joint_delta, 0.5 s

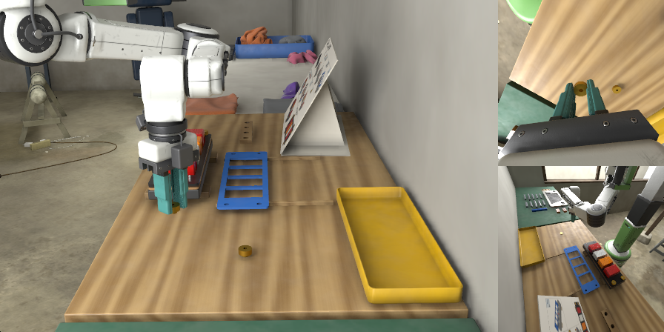R joints -57 80 98 134 -77 -91 -47, 604 -44 118, 0 0 -100, 51 86 -1, 24. Torso joints 473. Base. Camera 937 -939 533, -20 92 -35, 98 20 -3

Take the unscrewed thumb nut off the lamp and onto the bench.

R606453619444612574841476 B500500500
